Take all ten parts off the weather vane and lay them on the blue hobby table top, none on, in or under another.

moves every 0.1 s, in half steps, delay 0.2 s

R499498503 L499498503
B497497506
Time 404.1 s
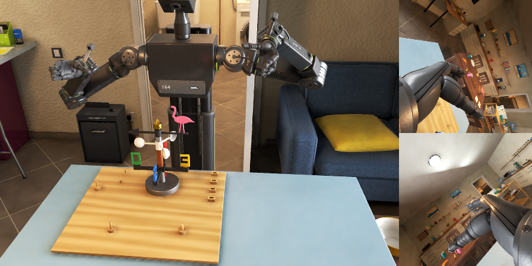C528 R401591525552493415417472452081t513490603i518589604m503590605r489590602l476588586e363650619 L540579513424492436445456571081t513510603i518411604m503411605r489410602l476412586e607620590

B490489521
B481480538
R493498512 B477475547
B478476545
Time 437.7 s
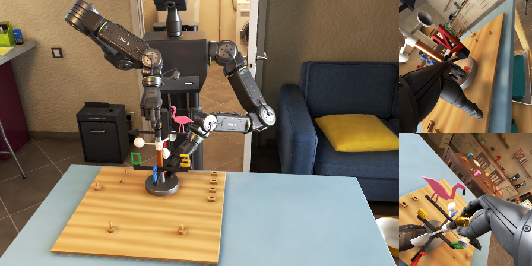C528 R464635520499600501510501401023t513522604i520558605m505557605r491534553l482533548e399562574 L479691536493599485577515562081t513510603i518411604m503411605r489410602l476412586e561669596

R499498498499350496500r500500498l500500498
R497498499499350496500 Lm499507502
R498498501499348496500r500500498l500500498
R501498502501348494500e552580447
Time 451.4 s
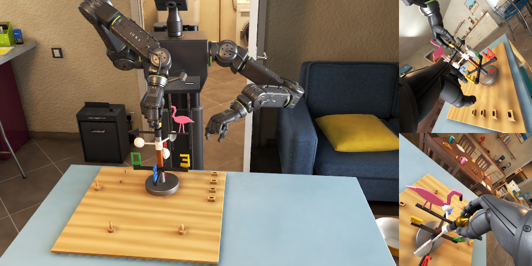C528 R464634520499600501478501402025t512522604i520558606m505559605r492534555l482533549e412554577 L511657534471593477586536536021t513484604i513437605m505464563r492466556l482467550e589645605

R496496501499354498500t499510497m500495498r500500498l501500498
R496494501498354497500t499512497i499493499m500494498r500500498l500500498
R497494499498354497500t498511497r500500498l500500498
R497494499498352497500r500500498l500500498
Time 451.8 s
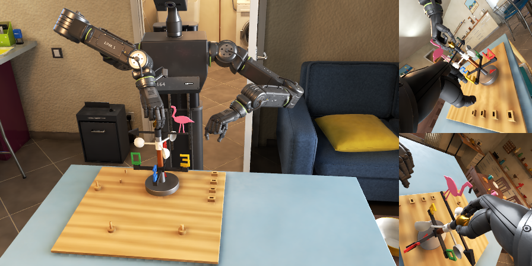C528 R464635520498600502550503414023t514523604i520557605m505558605r492534552l483533547e390567573 L510657534471593477586536536021t513484604i513437605m505464563r492466556l482467550e589645605

R497494499499350496500r500500498e496614450
R497494499501348494500
R498494501503356493500t498512497r500501498l500501499e561566446
R499496503503366493500
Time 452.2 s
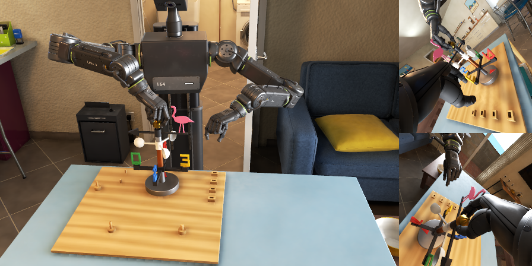C528 R464634520496600500597503476023t514523604i520557605m505558605r492534550l482533545e382585568 L510657534471593476586536536021t513484604i513437605m505464563r492466556l482467550e589645605

R501496502503388493500e588502462
R501496502502426496500
Rt500511497r500501499l500501499
hold
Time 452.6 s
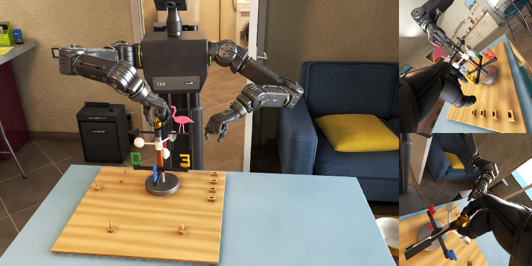C528 R464634520499600500590501545022t512523604i520557605m505559605r492535548l482534544e391593560 L510657534471593477586536536021t513484604i513437605m505464563r492466556l482467550e589645605

R499496503500494500500
R499498503
hold
hold
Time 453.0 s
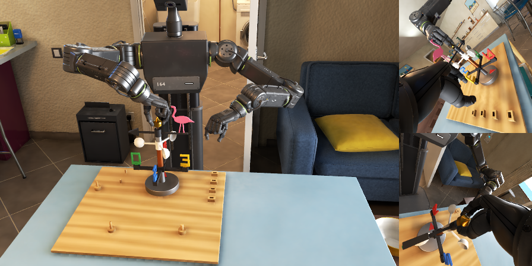C528 R464634520500600500584500554022t512523604i520557605m505559605r492535548l482535543e395592559 L510657534471593477586536536021t513484604i513437605m505464563r492466556l482467550e589645605

R499484503500502500500e505484504
R499468503500506500500e506472506
R490448499500516500500e492460517
R473434496500530500500t500513496i500493498m499491497r499501499
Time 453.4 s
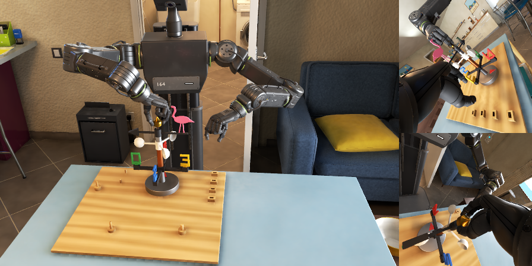C528 R464633520500600500584500554022t512523604i520557605m505559605r492535548l482535543e396591559 L510657534471593477586536536021t513484604i513437605m505464563r492466556l482467550e589645605

R446442490499540498500
R421464485499546498500
R403486479500550500500e424492540
R397500477500550500500e423498543
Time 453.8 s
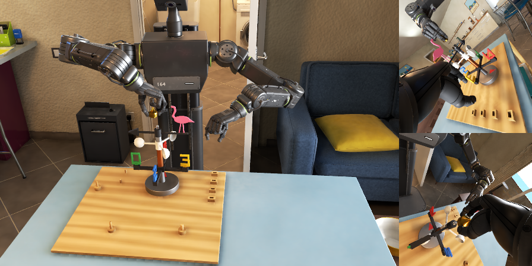C528 R459624519500600500592500540021t511523604i520555605m505558605r491536547l482535543e392585562 L511657534471593477586536536021t513484604i513437605m505464563r492466556l482467550e589645605

R394508476500550500500e427500545
R397516477500550500500t502513497i499495499
R394530476500548500500
R391544475500544500500
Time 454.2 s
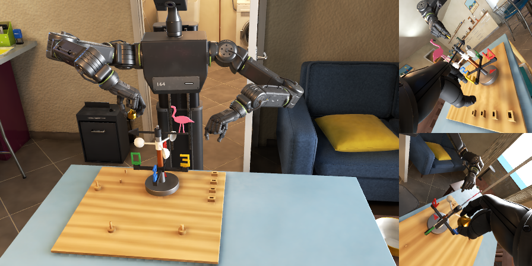C528 R443624515500600500599500513021t511523604i521555605m505558605r491536547l482535543e380584570 L510657534471593477586536536021t513484604i513437605m505464563r492466556l482467550e589645605

R388562475500540500500
R388578475499536503500e451536532 L497498502
R391590475499534503500e457536530 L485484503497500499500
R394596476498534501500 L466466503494498499500
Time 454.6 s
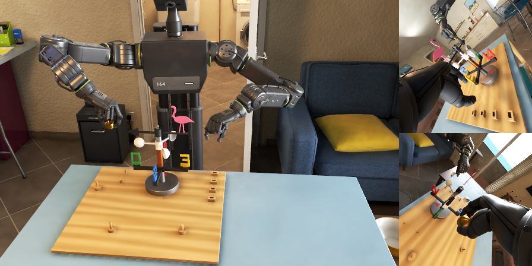C528 R425632511501600500599499488021t512523604i520555605m504558605r491536547l482535543e369588576 L510657534471593477586536536021t513484604i513437605m505464563r492466556l482467550e589645605

R397598477500534500500 L443442504492498495500
R394598476498534501500 L424424504490496495500
R394600476498536501500 L412412505488496493500
R394600476498536501500e483542511 L407410503487496494500
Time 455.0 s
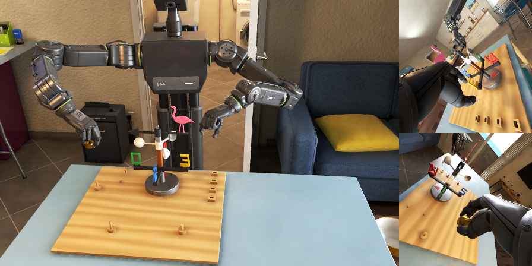C528 R408647507500600500595500470021t512523604i520555605m504558605r491536547l482535543e363595581 L505652534472593474586536536021t513484604i513437605m505464563r492466556l482467550e587646602

R399602477498536501500e489544505 L402412497487496494500
R405604478498534501500 L399418492487496494500e425464392
R420610483498534501500 L401432483487498487500e430434393
R436612487499534503500 L405448476485500477500e435408399
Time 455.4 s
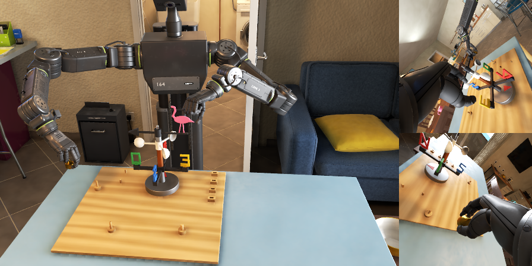C528 R391664503500600500588500452021t512523604i520555605m504558605r491536547l482535543e359602584 L489638534476591467587535535021t513484604i513437605m505464563r492466556l482467550e578645587

R457614492499534503500e504556495 L411462470484504468500e433394408
R476610496498534501500e507554493 L415474465485506462500e429386417
R490594499498528501500 L424484464485506462500e430392433
R498570501498520501500 L434490464487506465500e436404449
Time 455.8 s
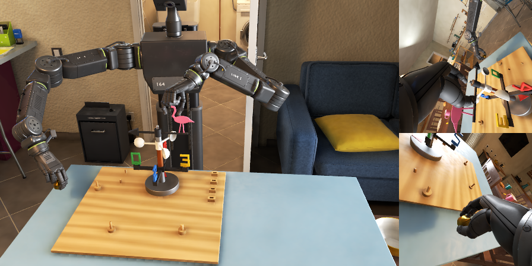C528 R381682501500600501577501436021t512523604i520555605m504558605r491536547l482535543e359610583 L474630530488591460591526532021t513484604i513437605m505464563r492466556l482467550e566633570

R502550503 L456494473489504476500e450432468
R505536504 L477498486493502485500
R504522502
R504510502 L500498500
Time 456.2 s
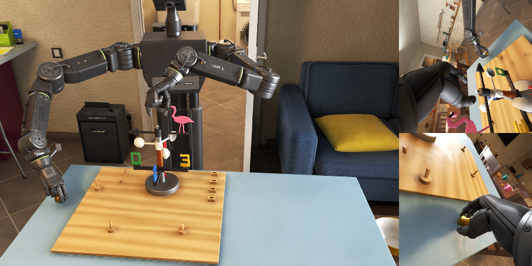C528 R380694501500600500570500428021t512523604i520555605m504558605r491536547l482535543e360616582 L464628524503589454595512528021t513484604i513437605m505464563r492466556l482467550e555617561

hold
hold
hold
hold
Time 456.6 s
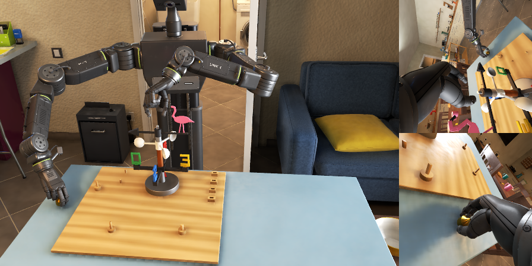C528 R380697501499600500569500428021t512523604i520555605m504558605r491536547l482535543e361618582 L463628524504588453595510528021t513484604i513437605m505464563r492466556l482467550e554615560

hold
R504496502 L504500502
R506496501
hold
R504496502 L504498502
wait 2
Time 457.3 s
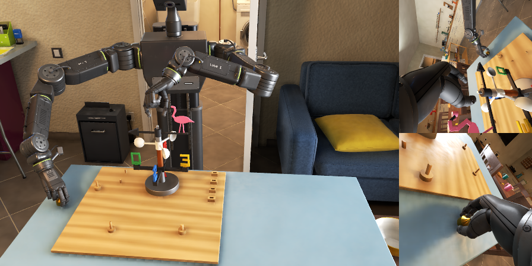C528 R380697501499600500569500428021t512523604i520555605m504558605r491536547l482535543e361618582 L464628523504588453595510528021t513484604i513437605m505464563r492466556l482467550e554615560

hold
Rt500508498i499497499m501495499 L504520499500502500500
Rt500501500i500499500m500499500 L506538494
Rt500499500i500501500m500501500 L508550490
Rt500499500i500502500m499501500 L508548490t500497500i500502500
Rt500498500i500502500m500502500 L506544491t500491500i500508500
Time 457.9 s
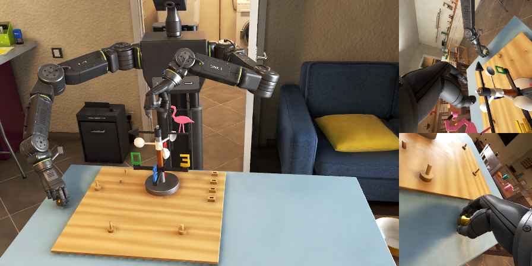C528 R380696501499600500569500428022t512523604i520555605m505559605r491536547l482535543e361618582 L464630523504588453596510528021t513484604i513437605m505464563r492466556l482467550e555616561

R502492503t500498500i500503500m500503500 L505540492t500488500i500511500
R502472503t500493500i500507500m500507500r500499502l500500501 L504528495t500497500i500505500
R502452503t501493500m500505500r500498503l501498503 Lt500495499i500505499m500500499r500500499l500500499
R506432506t501495500m501502500r500498506l500498504 Lt500493498i501507498m500500497r500500497l501500498
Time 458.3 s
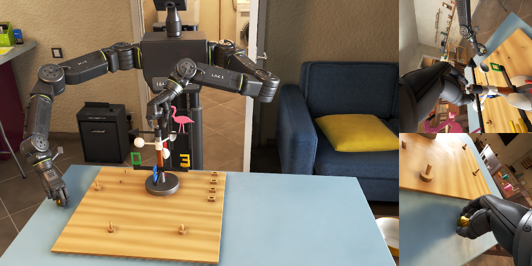C528 R380696501499600500569500428027t512520604i521558605m504561605r491536547l482535543e361618582 L465638521504588453596510527011t513477605i513443605m505464563r492466556l482467550e556621562

R510418512i499502500l500499502 Li501508498
R521404522l500500501 Lt500496499i500505499m500500497l501500498
R527396530r500500502l501500501e477446534 Lt500498499i500504499m500500497r500500498l500500498
R530402531r500500502
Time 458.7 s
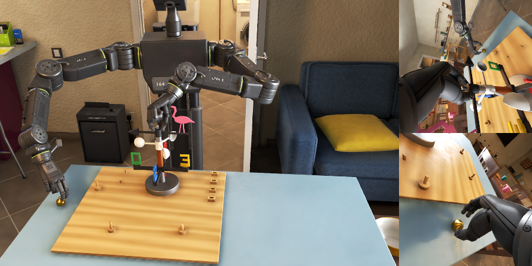C528 R381687501499600500569500428038t513514604i520564605m505565605r491534552l482533546e358613584 L465640521504588453596510527007t513474604i513445605m505463560r492466553l482467549e556622562

R526418529l500500501 L504496502r500499498
R519446521r500500502l500500501 L504486502l500499499
Rl500500501 L504472502
Rl500500501 L504454502i501505499
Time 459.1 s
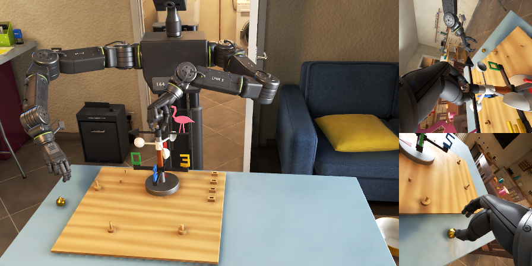C528 R385672506499600499569500428038t513514604i520564605m505565605r491534554l482533547e355605590 L465640521504588453596510527008t513474604i512444605m505463558r492466552l482467547e556622562

Rl500500501 L502442503t500497500i501506499m500500499
Rl500500501 L502436503t500498500i501505499
Rl501500501 L502438503
L502454503t500496499i500503499
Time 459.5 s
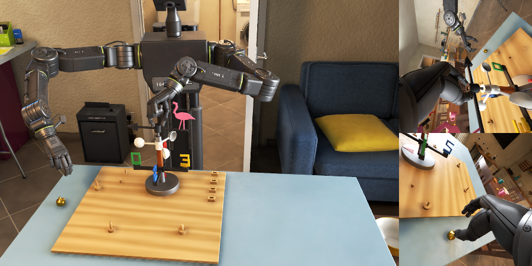C528 R386669507499600500569500428038t513514604i520564605m505565605r491534556l482533549e354604592 L465635520504588453596510527008t513474604i513445605m505463557r492466551l482466546e555619561

Lt500495499i500504499
Lt501494499
Lt501493499i501506499r500499499l500500499
Lt501492498i501507498m500499499r500499498
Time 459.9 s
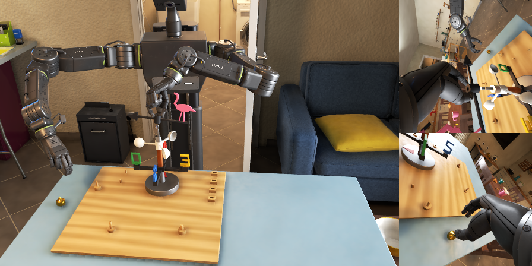C528 R386669507499600500569500428038t513514604i520564605m505565605r491534556l482533549e354604592 L465627521504588453596510527008t513475604i513445605m505463557r492466551l482466546e554615561

Li501508498m500499498l500500498
Rt500502500m500499500 L517498501500498500500t500491497i501509497m500500498r500499498e516484506
Rt500506499i500497499m500497499r500500499 L548496497500490500500m500500498l500499498e543470518
Rt500502500i500498500m500498500 L584494493500482500500m500500498r500499498e568472532
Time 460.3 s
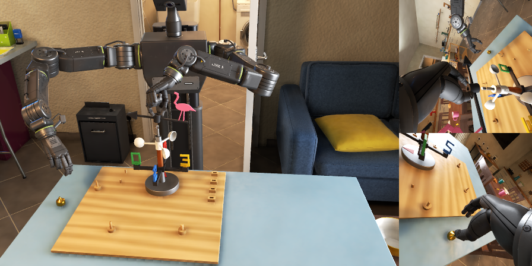C528 R386669507499600500570500428038t513514604i520564605m505565605r491534556l482533549e354604592 L465626520504588453596510527008t513474604i513446605m505463556r492465549l482466545e554614561

R504496502t500503500m500498500 L618494490501474502500
Rt500506499i500497500m500497499r500500498l500500499 L637492487501468502500
Rt500501500i501500500m500499500r500500501l500500501 L648494485500466500500
Rt500498500r500500501 L649496484500464500500
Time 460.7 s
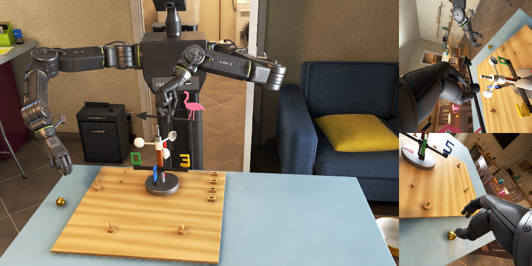C528 R386669507500600500570500428033t513517604i520562605m505563605r491534555l482533549e354604592 L475626519507588454593511535008t513474604i513446605m505463553r492464547l482465543e563611565

Rl500500501 L649500484500464500500
L649508484500464500500
L649516484499464498500
Ri499500500 L648528485501464497500e560506573
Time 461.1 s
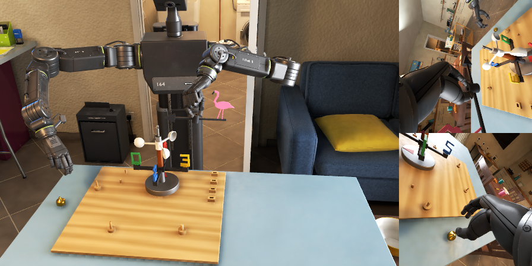C528 R386669507500600500569500428032t513518604i520562605m505562605r491534556l482533550e354604592 L499625515515588456585511552008t513474604i513446605m505463553r492464547l482465543e577612575

L645540484501464497500
L643548486502464499500
L641556485500464500500
R512490507501506497500 L637560487500464500500
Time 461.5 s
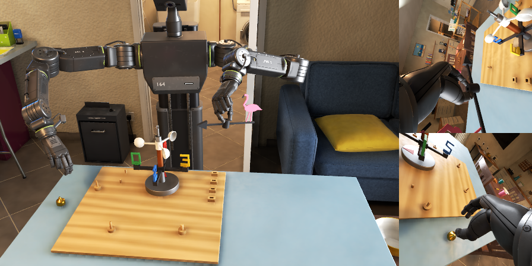C528 R386669507499600500570500428033t513517604i520562605m505562605r491534556l482533550e354604592 L522629512524588460573511567008t513474604i513446605m505463553r492464547l482465543e588613586

R532476513500514493500 L636562485499464498500
R555460522500522486500e488496522 L636562485499464498500
R577446531500530481500e485492529 L636562485499464498500
R591434537500536478500e489486524 L636562485500464500500
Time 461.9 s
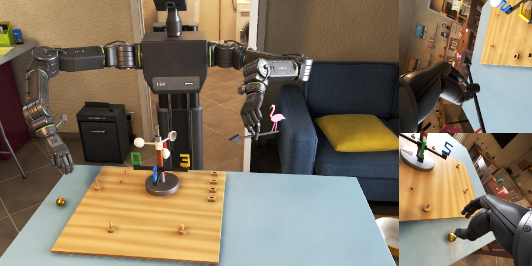C528 R388668507501600500567499426033t513517604i519562605m505562605r491534556l482533550e354603592 L545639509531589465558511581008t513474604i513446605m505463553r492464547l482465543e594616597

R599430538501538476500e491488520 L636562485500464500500
R602428539501540476500e492492517 L636564485500466500500
R602428539503540475500e497486509 L636564485499466498500
R602428539503542475500 L635562484499464498500
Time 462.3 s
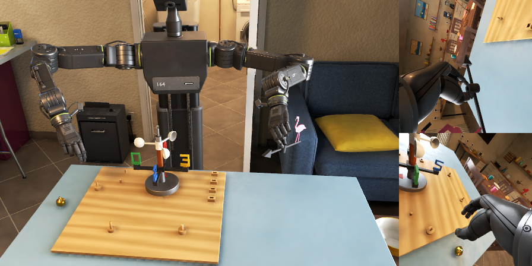C528 R401658512511599499553493415033t513517604i519562605m505562605r491534556l482533550e352601597 L567649506537589472541511590008t513474604i513446605m505463553r492464547l482465543e597617604

R602428539501542473500 L635562484499464498500
R603432538500542474500 L633564485499464498500
R607438536500540474500 L631568484499464498500
R612448530500540474500 L620578486500464500500
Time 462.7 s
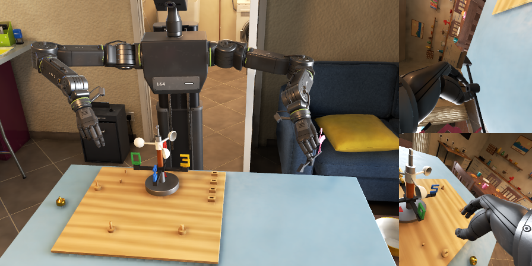C528 R418647517523597495531488406033t513517604i519562605m505562605r491534556l482533550e352599598 L589659502542589480523511597008t513474604i513446605m505463553r492464547l482465543e598619605

R618460524501540473500e553462432 L601590487500464500500
R624474518503542475500 L574602490499466498500
R626486511503542475500 L547610491499466498500
R617498507501538476500 L526602495499470498500
